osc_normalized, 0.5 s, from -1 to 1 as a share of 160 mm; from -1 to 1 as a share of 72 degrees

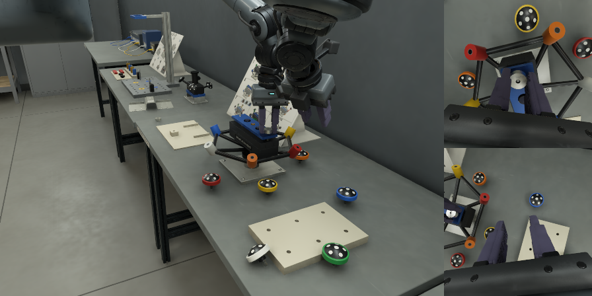R 530 -185 266, 51 26 -82, 45 -89 0, 36. L 520 4 171, 0 0 -100, -93 37 0, 24. Base. Camera 53 -768 531, 35 83 -43, 92 -39 0

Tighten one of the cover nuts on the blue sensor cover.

[0.000, 0.000, 0.000, 0.000, 0.000, 0.000, 0.23, 0.000, 0.000, 0.000, 0.001, 0.003, 0.021, 0.21, 0.000, 0.000, 0.000]
